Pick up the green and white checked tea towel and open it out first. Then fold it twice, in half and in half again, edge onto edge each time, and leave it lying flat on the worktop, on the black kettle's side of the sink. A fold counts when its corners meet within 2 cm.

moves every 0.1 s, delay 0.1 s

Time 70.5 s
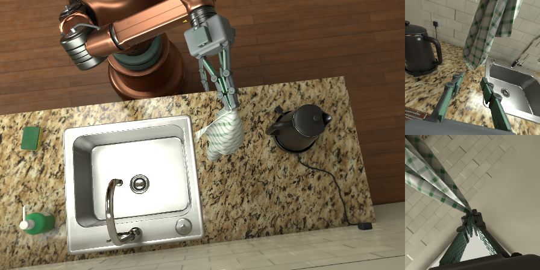C578 R517674306530515406583448519002e420709355 L512778355518546413402500479050e546746489

R500500499499505500500 L500500500500499500500
hold
hold
hold
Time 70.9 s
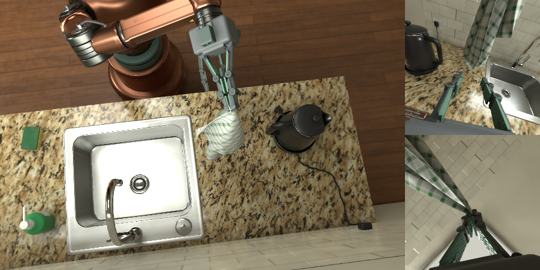C578 R517675306525514404584448515002e424709358 L512778355519547414402500478050e545746489

hold
hold
hold
hold
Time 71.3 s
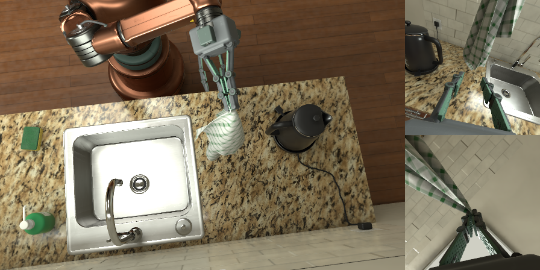C578 R517675306525514404584448515002e424709358 L512778355519547414402500478050e545746489

hold
hold
hold
hold
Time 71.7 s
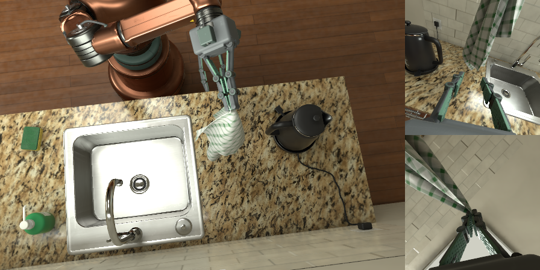C578 R517675306525514404584448515002e424709358 L512778355519547414402500478050e545746489

hold
hold
hold
hold
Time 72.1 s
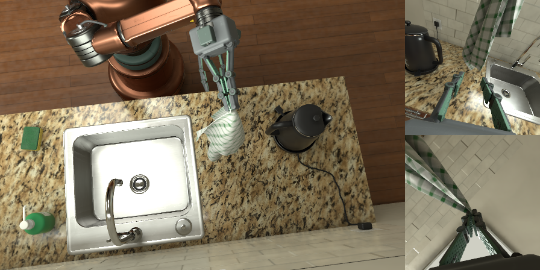C578 R517675306525514404584448515002e424709358 L512778355519547414402500478050e546746489

hold
hold
hold
hold
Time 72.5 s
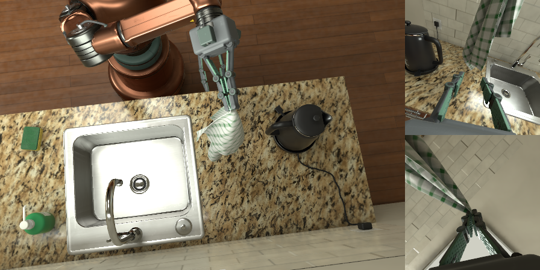C578 R517675306525514404584448515002e424709358 L512778355519547414402500478050e546746489

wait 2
L495501488501498500500
L490502476502495500500
L485504466502493500500
L483504463502492500500
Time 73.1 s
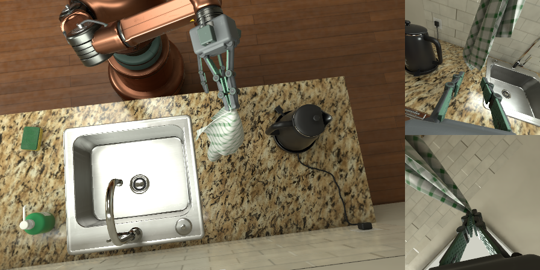C578 R518674306525513404584448515002e424709358 L512778352521547414403500476050e545746485

L484505464502492500500e478494452
L487506467502492501500
L492507470
L497509473501497500500
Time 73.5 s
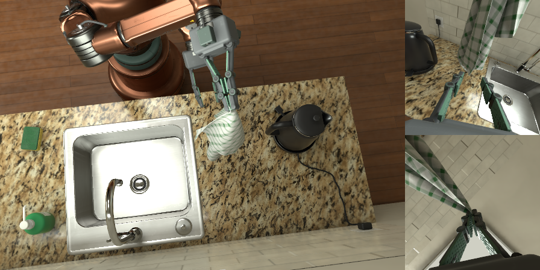C578 R517675306525514404584448515002e424710358 L507780340528550418405500468050e538744469

L502510476
L505512478
R500499501 L507512479
L507512480
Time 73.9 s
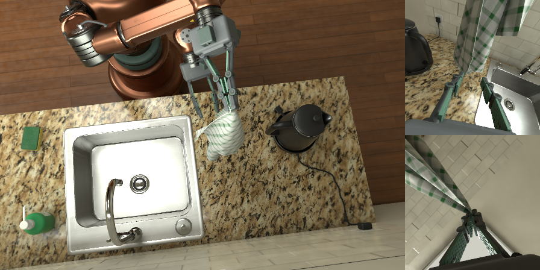C578 R517674306525514404584448515002e424710358 L507783332530551419406500465050e534746461

L505508486
hold
hold
L499500501500500500460
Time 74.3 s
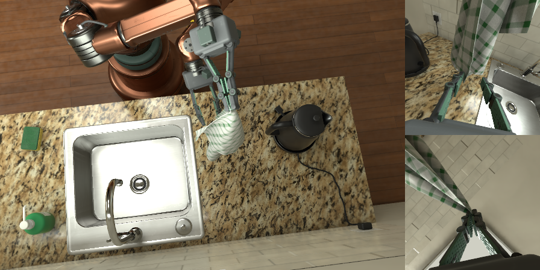C578 R517675306525514404584448515002e424710358 L509786326530551419406500465050e534749457

L499500501500500500460
L499500500500500500460
L500500500500500500460
L500499500500500500464
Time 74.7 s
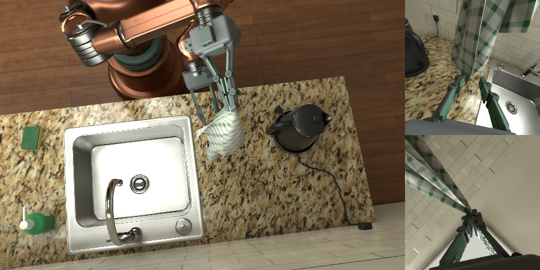C578 R517674306525514404584448515002e424710358 L509787326530551419406500465040e534749457

hold
hold
hold
hold
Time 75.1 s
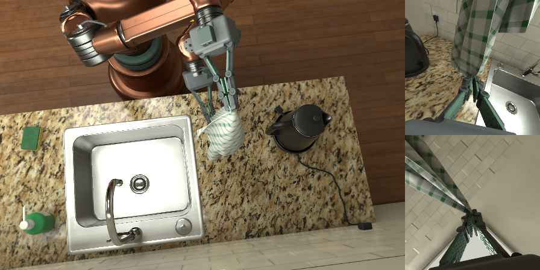C578 R518674306525514404584448515002e424710358 L509787326530551419406500465002e534749457

hold
hold
hold
hold
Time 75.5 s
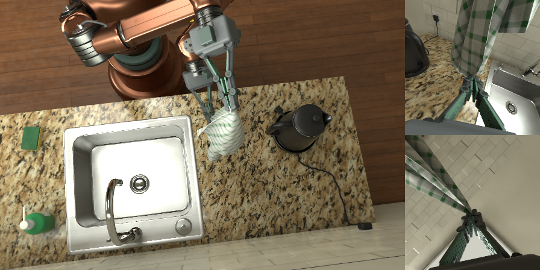C578 R517674306525514404584448515002e424710358 L509786326530551419406500465002e534749457

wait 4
R505512488504498497500 L506489511505501502500e501482512
R511525475507496495500 L513477522510502503500e501467523
R516536463509494493500 L519465531514504504500e501456533
R518539461509493493500 L520464535516504505500e499457534
R519539460509493492500 L520463535516504505500e497462531
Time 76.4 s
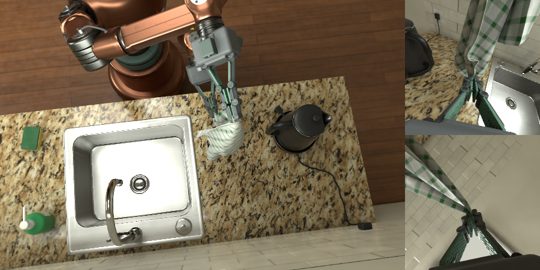C578 R520680300529518406581444514002e424712354 L512781331527557423406501467002e534742463

R519539460509493492500 L520463535516504505500e494465526
R518539461509493492500 L518462534516504505500e493471521
R518540461509493492500 L518463533517504505500
R517542462509493493500 L516464531517504504500
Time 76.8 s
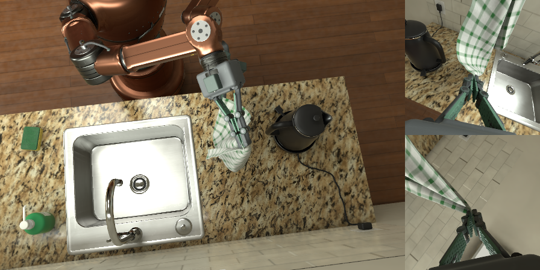C578 R527693287538525411575436514002e423719347 L519769343520571433404501472002e533730472

R518543463508493493500 L515466528516504502500
R517543465508494493500 L514467526516504500500
R516543466507494493500 L514466524515504499500
R516544467507494493500e500522485 L513466523515504499500
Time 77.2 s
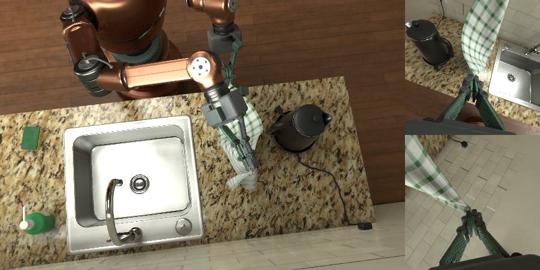C578 R533707274546530416569429512002e423727341 L524758352515583446403502476002e530725474

R516545467507494494500 L513467523515503499500
R516545467507494494500 L514467523515503498500
R516544468508494494500 L514466523516503498500
R516544467508495494500 L514466522516503498500
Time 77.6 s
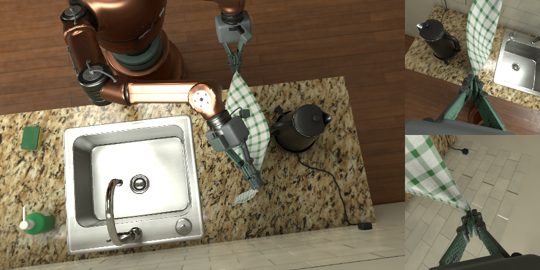C578 R538720265552533422564424511002e424735337 L528748359513590458402505480002e524720470

R515542468507495494500 L513468521515503499500
R511530477505496495500 L509478516510502499500
R505516488 L505488509506501499500
L501496504
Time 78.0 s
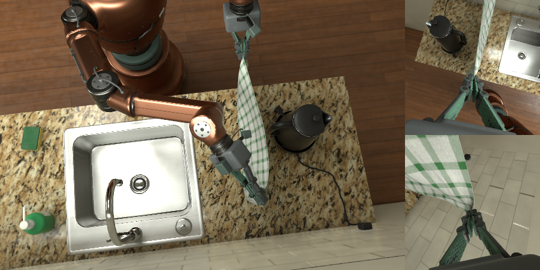C578 R544736253560536429558419507002e427743334 L533737366513596474401509486002e515716462

hold
hold
hold
R500500500
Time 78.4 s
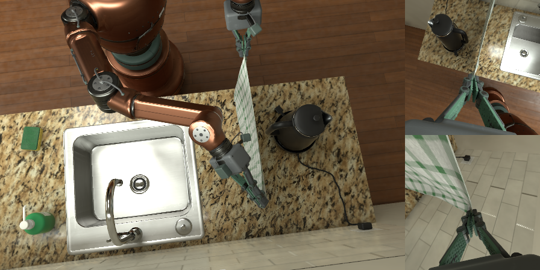C578 R544737252561536430557418507002e427744334 L533736367513596477402510486002e513715461

hold
hold
hold
hold
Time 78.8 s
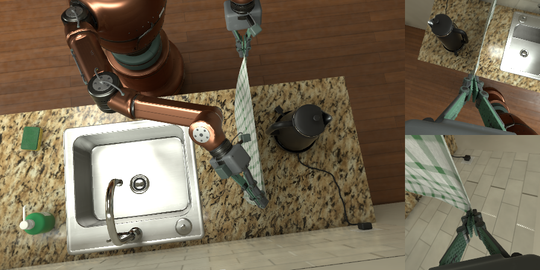C578 R544737252561536430557418507002e427744334 L533736367513596477402510486002e513715461

hold
hold
hold
hold
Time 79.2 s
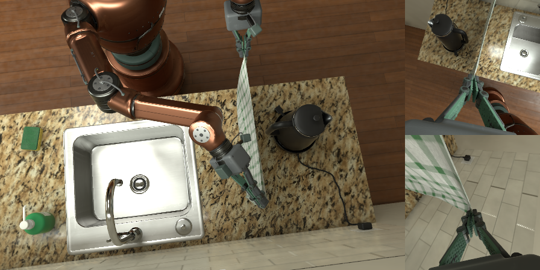C578 R544737252561536429557418507002e427744334 L533736367513596477402510486002e513715461

hold
hold
hold
hold
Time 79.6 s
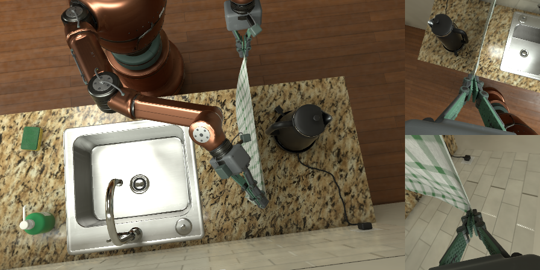C578 R544737252561536430557418507002e427744334 L533736367513596477402510486002e514715461

hold
hold
hold
hold
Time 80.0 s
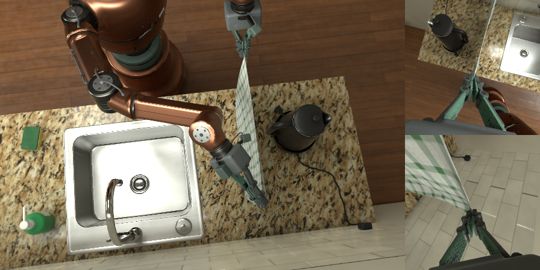C578 R544737252561536430557418507002e427744334 L533736367513596477402510486002e514715461

hold
hold
hold
hold
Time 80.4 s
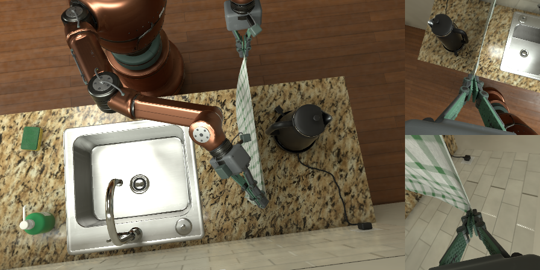C578 R544737252561536430557418507002e427744334 L533736367513596477402510486002e513715461

hold
hold
hold
R497505499499501504500 L495507500501501503500e500500498
R495511498498501508500 L490515498503501506500e499504494
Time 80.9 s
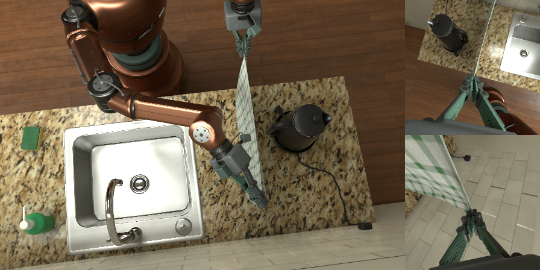C578 R544737252561536429557418507002e427744334 L533736367513596477401510486002e513715461

R491518497498501511500 L485523497505501509500e500507491
R488522496498500512500 L482527496506500509500
R482526496499500515500 L477529497504500507500
R476530496500499518500 L472532497
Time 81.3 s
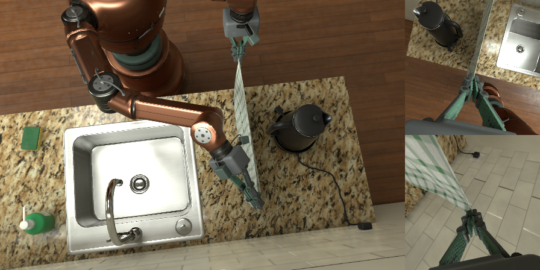C578 R542743251556541428566426509002e427744334 L529743366504598481401502487002e514717459

R471533496501499520500 L468536497
R467536496501498521500 L466538497
R465537496501498522500e485498494 L463539497
R464538495501498522500e486498495 L462539497e508506503
